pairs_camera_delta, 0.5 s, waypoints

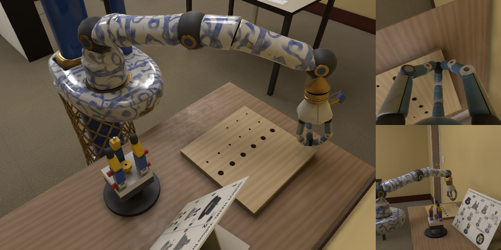R 366 44 843, 17 77 62, -14 64 -76, 12, tips 0 -13 146, 12 7 145, -12 7 146. Base. Camera 704, -2 -71 -71

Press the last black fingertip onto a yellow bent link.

position x=-35 y=-48 z=-59 rotation rx=-0.3 ry=-0.4 rz=+0.4 grip=-12 thumb thumb_x=+0 thumb_y=+20 thumb_z=-11 index index_x=-24 index_y=-14 index_z=-17 middle middle_x=+25 middle_y=-14 middle_z=-17 | base forward=+0 left=+0 turn_left=+0.0
